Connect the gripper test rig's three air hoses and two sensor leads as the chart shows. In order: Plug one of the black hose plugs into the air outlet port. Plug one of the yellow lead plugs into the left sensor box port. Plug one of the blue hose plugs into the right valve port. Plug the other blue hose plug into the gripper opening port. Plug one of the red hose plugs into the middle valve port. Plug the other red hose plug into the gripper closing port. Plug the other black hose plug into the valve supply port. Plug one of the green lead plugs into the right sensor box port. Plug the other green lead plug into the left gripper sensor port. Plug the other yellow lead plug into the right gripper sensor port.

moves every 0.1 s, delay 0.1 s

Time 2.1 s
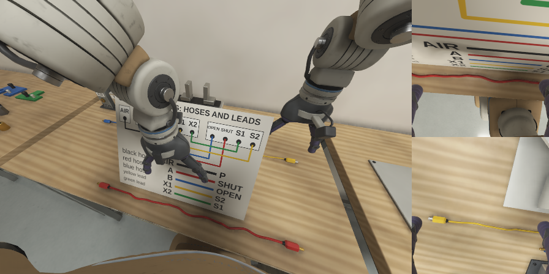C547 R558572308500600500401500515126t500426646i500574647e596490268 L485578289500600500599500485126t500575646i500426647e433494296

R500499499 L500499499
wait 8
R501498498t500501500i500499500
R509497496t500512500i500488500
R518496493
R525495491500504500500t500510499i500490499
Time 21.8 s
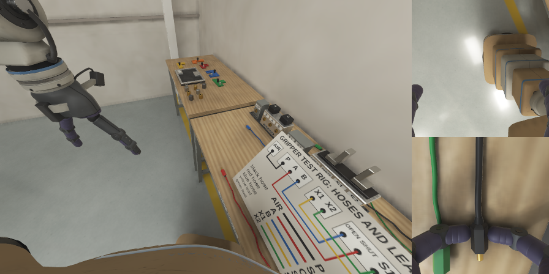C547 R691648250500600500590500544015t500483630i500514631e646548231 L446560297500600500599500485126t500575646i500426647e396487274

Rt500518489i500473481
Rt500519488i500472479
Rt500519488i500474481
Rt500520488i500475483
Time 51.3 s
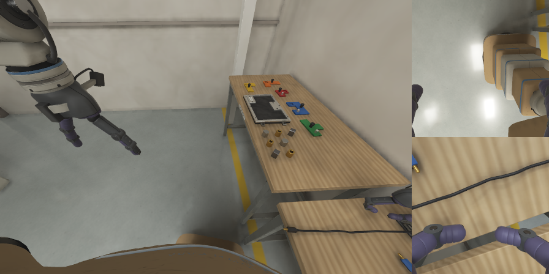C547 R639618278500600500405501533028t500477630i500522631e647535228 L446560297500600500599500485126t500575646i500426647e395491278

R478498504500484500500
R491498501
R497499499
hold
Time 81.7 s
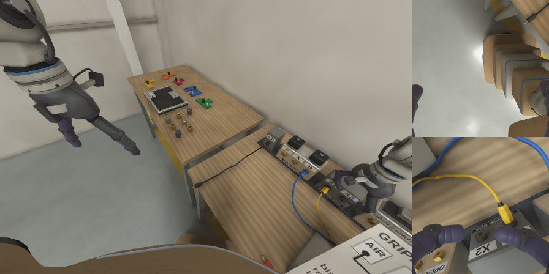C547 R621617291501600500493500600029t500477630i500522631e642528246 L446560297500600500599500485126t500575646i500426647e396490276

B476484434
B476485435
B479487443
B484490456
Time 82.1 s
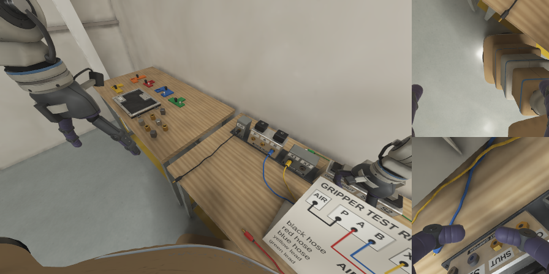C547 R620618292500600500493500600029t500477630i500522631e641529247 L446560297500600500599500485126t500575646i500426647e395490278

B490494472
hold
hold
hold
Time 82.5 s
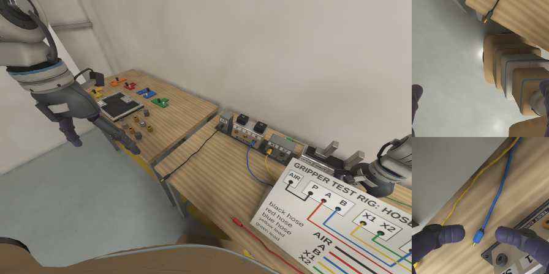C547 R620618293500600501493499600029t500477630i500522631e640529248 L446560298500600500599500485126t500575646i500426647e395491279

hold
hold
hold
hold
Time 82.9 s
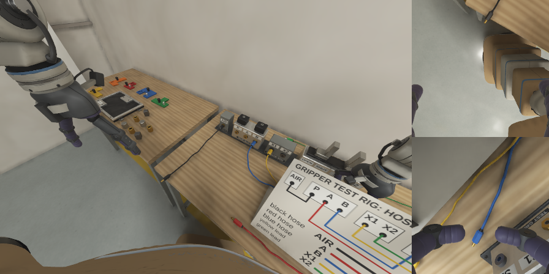C547 R621618292500600500493500600029t500477630i500522631e641529247 L446560297500600500599500485126t500575646i500426647e395490278

hold
R506501494500504500500
R515504487500509500500
R524508480500514500500
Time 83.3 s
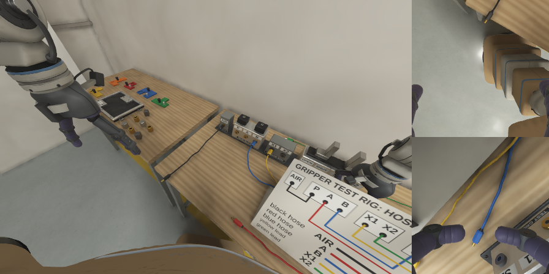C547 R622618291500600500495500600029t500477630i500522631e642529246 L446560297500600500599500485126t500575646i500426647e396490277

R529512477500518500500
R531520479500521500500
R528526485500521500500
R520531495500518499500
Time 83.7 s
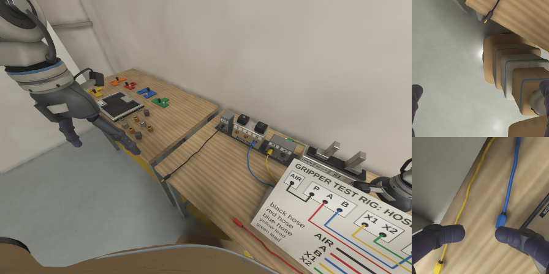C547 R633624283500600500521500598029t500477630i500522631e645534236 L446560297500600500599500485126t500575646i500426647e395491278

R512533503500515499500
R506527506501509499500
R502520505
R500510502501500500500
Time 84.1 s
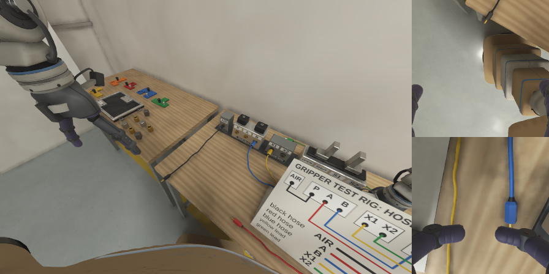C547 R640638283500600499541501591029t500477630i500522631e645539238 L446560297500600500599500485126t500575646i500426647e395491278

hold
R499498500
hold
R499498501500499500500
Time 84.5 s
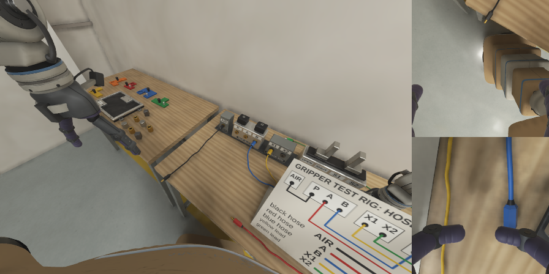C547 R640641284500600500541500591029t500477630i500522631e644540240 L446560297500600500599500485126t500575646i500426647e395490278

R499498506500494500500
R499498510500489500500t500495500i500506500
R499498508500492500500t500489505i500518511
Rt500484513i500522516
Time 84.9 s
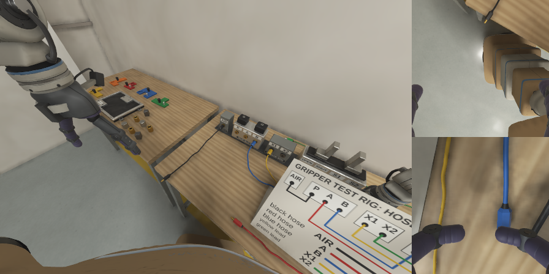C547 R640641287500600500534500594032t500475630i500524631e643540242 L446560297500600500599500485126t500575646i500426647e395490278

Rt500483515
hold
hold
hold
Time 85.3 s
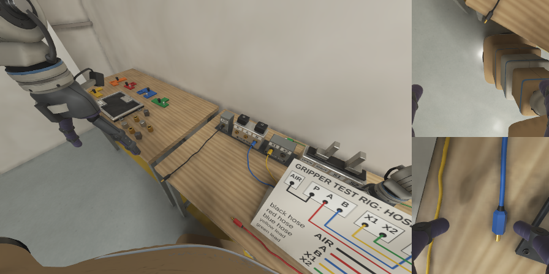C547 R640641287500600500531500595073t500456645i500546646e643540243 L446560297500600500599500485126t500575646i500426647e395490278

hold
Rt500499499
hold
R499499499t500499500
R499503499
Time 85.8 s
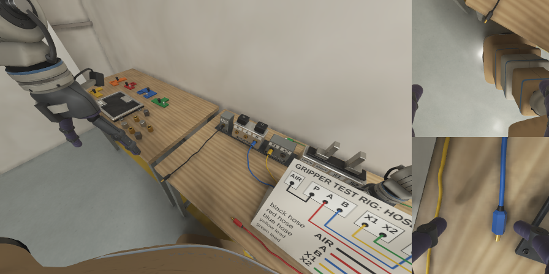C547 R640641287500600500531500595075t500454646i500546647e643540243 L446560297500600500599500485126t500575646i500426647e395490278

R499506499
R499507499
R499506499
R499503499
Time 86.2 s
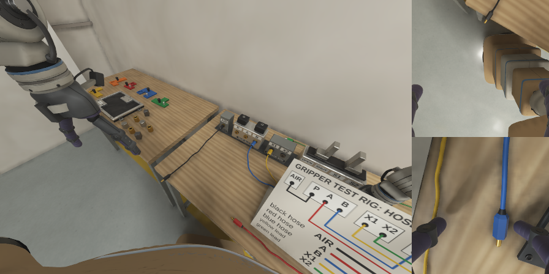C547 R640644287500600500531500595076t500453646i500546647e643541244 L446560297500600500599500485126t500575646i500426647e395490278

hold
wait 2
R499499499t500505500i500492500
Rt500502500i500498500
Rt500508499i500489499
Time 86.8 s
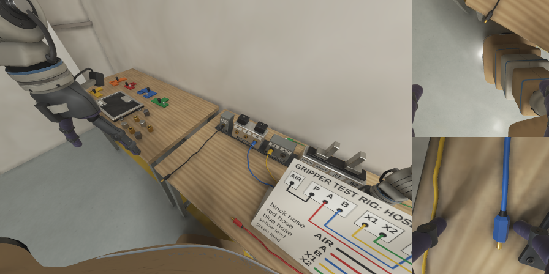C547 R640645287500600500531500595073t500455646i500544647e643542244 L446560297500600500599500485126t500575646i500426647e395490278

Rt500501498i500500498
R499500499t500504500i500495500
R499501499t500499497i500501494
R499502499t500503499i500496499
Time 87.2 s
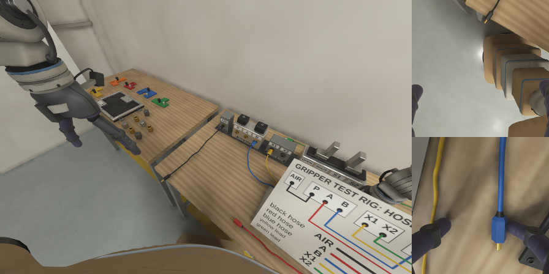C547 R640645287500600500531500595063t500459645i500539646e643542244 L446560297500600500599500485126t500575646i500426647e395490278

R499502500t500512498i500483497
R499502500t500523493i500469490
R499502499t500532487i500459480
R499503499t500522489i500472484
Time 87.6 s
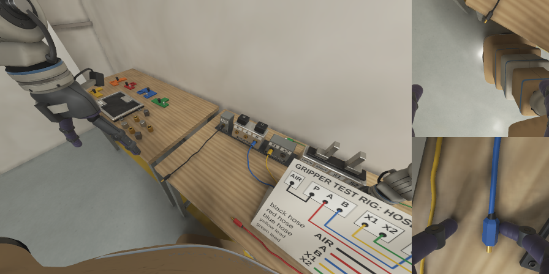C547 R640646288500600500531500595034t500472642i500522641e642542245 L446560297500600500599500485126t500575646i500426647e395491278

R499502499t500484501i500520496
R499503499t500479494i500528494
R499503499t500478491i500530494
Rt500486494i500513499
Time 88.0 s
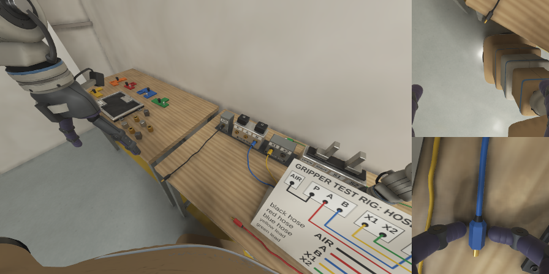C547 R640648288500600500531500595033t500472635i500522631e642543246 L446560297500600500599500485126t500575646i500426647e395491278

Rt500502499i500503501
R501497503t500506504i500498501
Rt500512501i500489497
R501498502t500515496i500482493
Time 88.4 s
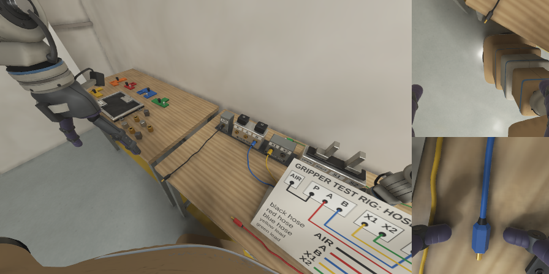C547 R640649287500600500531500595048t500465631i500530630e642544246 L446560297500600500599500485126t500575646i500426647e396491278

R501499501500500500500t500512494i500484494
Rt500499500i500507504
R499499498
Rt500497503i500509505
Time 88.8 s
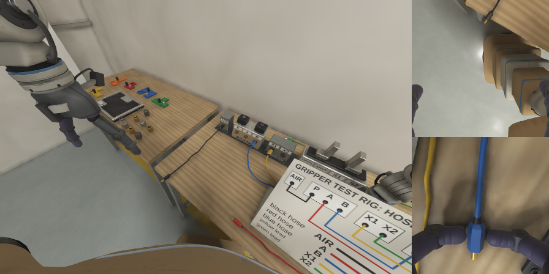C547 R640649288500600500531500595022t500478627i500516626e642544245 L446560297500600500599500485126t500575646i500426647e395490278

Ri500503502
R499499500t500503500i500500501
Rt500505499i500496499
Rt500506498i500492497
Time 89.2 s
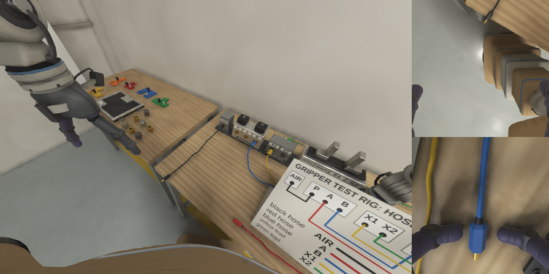C547 R640649287500600500531500595033t500475630i500524631e642544245 L446560297500600500599500485126t500575646i500426647e395490278

Rt500507497i500489495
Rt500498501i500502501
R499500499
R499501499t500501502i500498503
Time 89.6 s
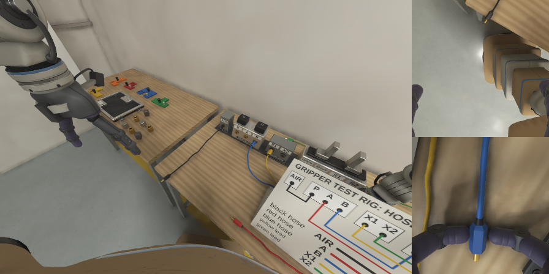C547 R640649287500600500531500595019t500481628i500516628e642544245 L446560297500600500599500485126t500575646i500426647e395490278

Rt500505500i500496501
R499500499
Rt500504500i500495500
hold
